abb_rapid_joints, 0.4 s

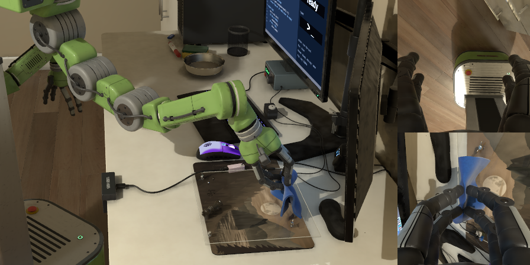R joints 94 51 17 53 164 116 -80, 132 -883 828, 35 -41 -84, -59 59 -54, 1, tips 19 -6 148, 18 11 148, -18 7 147, -18 -10 147. L joints -7 -28 42 100 118 151 -146, 368 162 593, 0 0 -100, 0 -100 0, 126, tips 18 74 147, 18 -74 147, -18 -74 147, -18 74 147. Torso joints 471. Camera -916 -1382 1605, 71 50 -50, 59 -81 2
T_ROB_R: MoveAbsJ [93.7,50.7,16.7,52.6,163.7,116.2,-79.9], vmax, fine, tool0;
T_ROB_R: g_MoveTo 0.9;
T_ROB_R: Set_thumb [19.2,-6.3,147.9];
T_ROB_R: Set_index [18.4,10.6,148.0];
T_ROB_R: Set_middle [-18.4,7.2,147.2];
T_ROB_R: Set_ring [-18.4,-9.6,147.4];
T_ROB_L: MoveAbsJ [-6.9,-28.0,42.0,99.7,117.5,150.8,-145.6], vmax, fine, tool0;
T_ROB_L: g_MoveTo 126.1;
T_ROB_L: Set_thumb [18.4,74.0,146.6];
T_ROB_L: Set_index [18.4,-74.1,146.5];
T_ROB_L: Set_middle [-18.4,-74.1,146.5];
T_ROB_L: Set_ring [-18.4,74.1,146.5];
Set_torso [471.5];

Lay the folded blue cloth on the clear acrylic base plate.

T_ROB_R: MoveAbsJ [95.1,46.9,16.3,57.8,164.3,117.5,-81.1], vmax, fine, tool0;
T_ROB_R: g_MoveTo 0.0;
T_ROB_R: Set_thumb [18.1,5.1,142.7];
T_ROB_R: Set_index [18.4,-5.8,141.0];
T_ROB_R: Set_middle [-18.4,-7.6,140.3];
T_ROB_R: Set_ring [-18.4,4.8,141.0];
T_ROB_L: MoveAbsJ [-6.9,-28.4,42.6,98.9,119.0,149.0,-144.1], vmax, fine, tool0;
Set_torso [475.4];
